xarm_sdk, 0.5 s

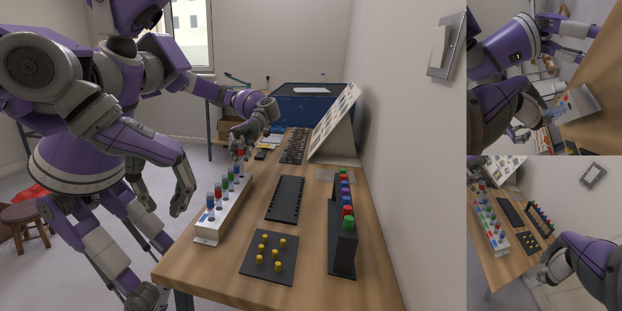R 376 -286 984, 0 0 -100, 87 50 0, 19, tips 15 30 125, 21 64 125, 4 64 125, -12 64 122. L 374 115 898, 30 -82 -49, 94 34 0, 4, tips 16 -33 124, 16 -60 125, 6 -44 65, -10 -42 58. Base. Camera 588 -564 1190, -31 88 -37, 95 32 -2
right.set_servo_cartesian([376.4, -286.2, 984.0, 179.8, 0.1, 119.9])
right.set_gripper_position(169)
right.move_thumb(15.3, 29.7, 124.5)
right.move_index(21.0, 63.8, 125.5)
right.move_middle(4.0, 63.7, 125.0)
right.move_ring(-12.4, 64.5, 121.8)
left.set_servo_cartesian([373.8, 115.0, 897.9, -179.6, 60.3, 110.3])
left.set_gripper_position(40)
left.move_thumb(15.6, -32.6, 123.6)
left.move_index(15.8, -60.1, 125.1)
left.move_middle(6.5, -44.2, 64.8)
left.move_ring(-9.9, -42.4, 57.8)
base.move(0.0, 0.0, 0.0)

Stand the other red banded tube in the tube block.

right.set_servo_cartesian([376.3, -286.1, 984.1, 179.8, 0.1, 119.9])
right.set_gripper_position(172)
right.move_thumb(15.5, 29.3, 124.6)
right.move_index(21.0, 63.7, 125.2)
right.move_middle(4.1, 63.9, 125.0)
right.move_ring(-12.5, 64.4, 121.8)
left.set_servo_cartesian([373.9, 115.0, 891.7, -179.7, 60.3, 110.3])
left.set_gripper_position(0)
left.move_thumb(16.0, -38.3, 122.0)
left.move_index(16.6, -54.4, 123.4)
left.move_middle(6.4, -44.3, 65.0)
left.move_ring(-9.9, -42.4, 57.9)
